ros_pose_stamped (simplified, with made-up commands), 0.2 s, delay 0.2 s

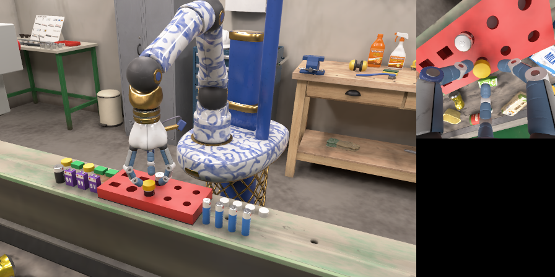R 523 149 81, -1 0 -100, 72 69 -1, 43, tips 0 -30 146, 26 15 147, -26 15 147. Base. Camera 1004 664 492, -74 -54 -40, -59 80 2
pose: {position: {x: 0.5230, y: 0.1486, z: 0.0806}, orientation: {x: -0.394, y: -0.919, z: 0.003, w: 0.004}}
gripper: {position: 0.0433}
thumb: {thumb_x: 0.0000, thumb_y: -0.0297, thumb_z: 0.1464}
index: {index_x: 0.0257, index_y: 0.0148, index_z: 0.1468}
middle: {middle_x: -0.0258, middle_y: 0.0147, middle_z: 0.1467}
base: {forward: 0.0000, left: 0.0000, turn_left: 0.000}

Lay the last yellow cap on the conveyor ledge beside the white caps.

pose: {position: {x: 0.5244, y: 0.1423, z: 0.0762}, orientation: {x: -0.394, y: -0.919, z: 0.004, w: 0.002}}
gripper: {position: 0.0421}
thumb: {thumb_x: 0.0000, thumb_y: -0.0287, thumb_z: 0.1464}
index: {index_x: 0.0244, index_y: 0.0138, index_z: 0.1468}
middle: {middle_x: -0.0243, middle_y: 0.0142, middle_z: 0.1467}
base: {forward: 0.0000, left: 0.0000, turn_left: -0.001}
